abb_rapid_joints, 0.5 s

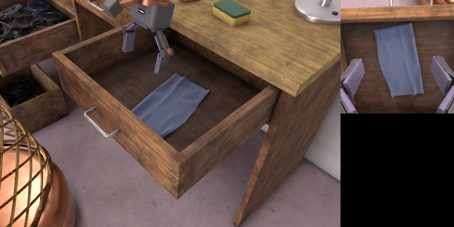R joints 108 20 -17 13 8 26 -39, 30 -589 809, -18 18 -97, 70 71 0, 96. Torso joints 545. Camera -506 -659 1188, 71 1 -71, 3 -100 2
MoveAbsJ [108.2,19.5,-16.6,12.6,7.8,26.4,-38.7], vmax, fine, tool0;
g_MoveTo 95.8;
Set_torso [544.5];

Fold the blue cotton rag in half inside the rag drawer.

Stop;
